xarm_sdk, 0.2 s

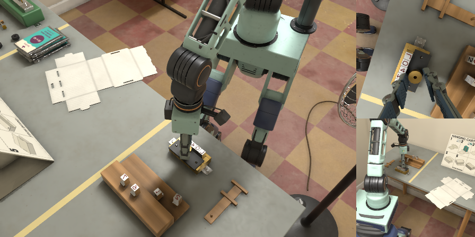R 523 -18 870, 0 -1 -100, 94 34 0, 34. Base. Camera 918 164 1557, -54 -28 -79, -46 89 0
arm.set_servo_cartesian([522.5, -18.1, 870.0, -179.8, 0.3, 109.7])
arm.set_gripper_position(211)
base.move(0.0, 0.0, 0.0)

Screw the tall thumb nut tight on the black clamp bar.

arm.set_servo_cartesian([522.5, -18.1, 870.0, -179.8, 0.3, 135.2])
base.move(0.2, 0.0, 0.0)
